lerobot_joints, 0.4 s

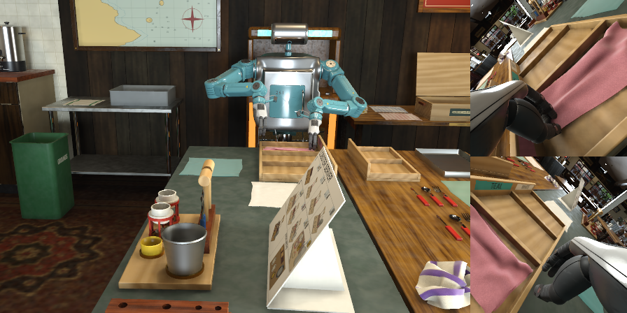R joints 76 37 -76 104 42 -78 63, 553 -143 107, 0 0 -100, 100 5 0, 26, tips 15 26 125, 21 68 125, 4 67 125. L joints 56 28 -64 101 25 -81 58, 533 103 28, -1 0 -100, -100 6 1, 9, tips 16 -34 125, 21 -58 125, 4 -58 125. Torso joints 325. Base. Camera 2645 -171 601, -96 -5 -28, -5 100 1
{"right_j1.pos": 76.5, "right_j2.pos": 37.3, "right_j3.pos": -75.7, "right_j4.pos": 104.1, "right_j5.pos": 42.5, "right_j6.pos": -77.9, "right_j7.pos": 62.9, "right_grip.pos": 27, "right_thumb_x.pos": 15.2, "right_thumb_y.pos": 26.1, "right_thumb_z.pos": 124.6, "right_index_x.pos": 21.0, "right_index_y.pos": 67.7, "right_index_z.pos": 125.3, "right_middle_x.pos": 4.1, "right_middle_y.pos": 67.2, "right_middle_z.pos": 125.3, "left_j1.pos": 55.8, "left_j2.pos": 27.6, "left_j3.pos": -63.6, "left_j4.pos": 101.1, "left_j5.pos": 25.1, "left_j6.pos": -80.6, "left_j7.pos": 58.4, "left_grip.pos": 9, "left_thumb_x.pos": 15.5, "left_thumb_y.pos": -34.1, "left_thumb_z.pos": 124.5, "left_index_x.pos": 21.2, "left_index_y.pos": -58.0, "left_index_z.pos": 125.1, "left_middle_x.pos": 4.2, "left_middle_y.pos": -58.2, "left_middle_z.pos": 125.1, "t1.pos": 324.5, "forward.pos": 0.0, "left.pos": 0.0, "turn_left.pos": 0.0}

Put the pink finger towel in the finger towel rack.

{"right_j1.pos": 76.5, "right_j2.pos": 37.2, "right_j3.pos": -75.7, "right_j4.pos": 104.0, "right_j5.pos": 42.5, "right_j6.pos": -77.9, "right_j7.pos": 62.9, "right_grip.pos": 27, "right_thumb_x.pos": 15.2, "right_thumb_y.pos": 27.0, "right_thumb_z.pos": 124.1, "right_index_x.pos": 21.1, "right_index_y.pos": 67.4, "right_index_z.pos": 125.6, "right_middle_x.pos": 4.1, "right_middle_y.pos": 67.2, "right_middle_z.pos": 125.3, "left_j1.pos": 57.9, "left_j2.pos": 25.3, "left_j3.pos": -62.9, "left_j4.pos": 94.6, "left_j5.pos": 28.4, "left_j6.pos": -79.6, "left_j7.pos": 55.0, "left_grip.pos": 11, "left_thumb_x.pos": 16.1, "left_thumb_y.pos": -34.4, "left_thumb_z.pos": 124.5, "left_index_x.pos": 21.3, "left_index_y.pos": -59.6, "left_index_z.pos": 125.1, "left_middle_x.pos": 4.2, "left_middle_y.pos": -60.4, "left_middle_z.pos": 125.8, "t1.pos": 324.4, "forward.pos": 0.0, "left.pos": 0.0, "turn_left.pos": 0.0}
